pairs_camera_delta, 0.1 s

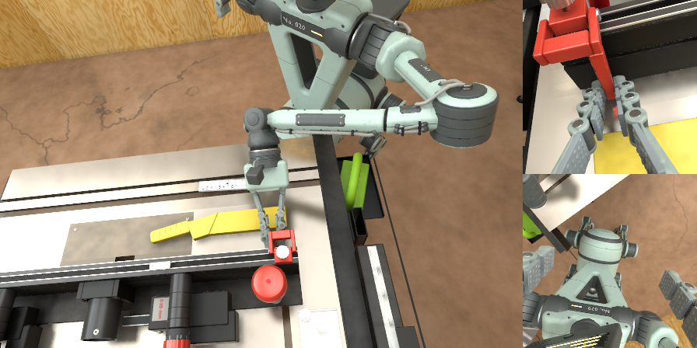R -111 -308 598, 12 50 86, -74 -53 42, 116. L 26 135 675, 11 99 10, -99 10 8, 12. Camera 723, -12 -50 -86

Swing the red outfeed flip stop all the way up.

R: position x=+0 y=-1 z=+0 | L: position x=-1 y=-8 z=-1 rotation rx=+1.6 ry=-0.3 rz=-0.1 grip=-4
